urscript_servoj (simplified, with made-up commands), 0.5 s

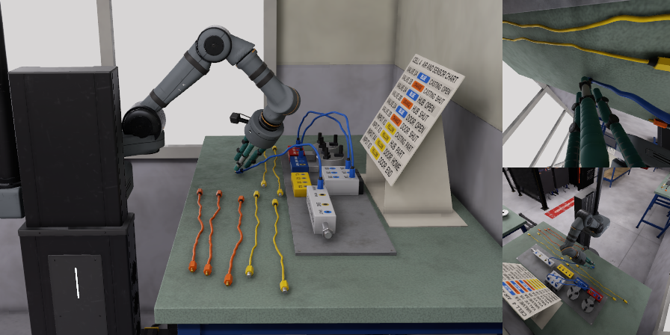R joints 61 30 36 102 7 87 -82, 284 -400 901, 53 40 -75, -60 -45 -66, 29. Torso joints 684. Base. Camera -1540 -414 1444, 96 -1 -29, -1 -100 -1
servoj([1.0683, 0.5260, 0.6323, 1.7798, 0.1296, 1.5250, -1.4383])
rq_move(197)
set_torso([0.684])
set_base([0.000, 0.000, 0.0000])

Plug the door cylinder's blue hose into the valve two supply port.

servoj([1.0546, 0.5283, 0.7082, 1.7690, 0.1745, 1.4730, -1.4549])
rq_move(200)
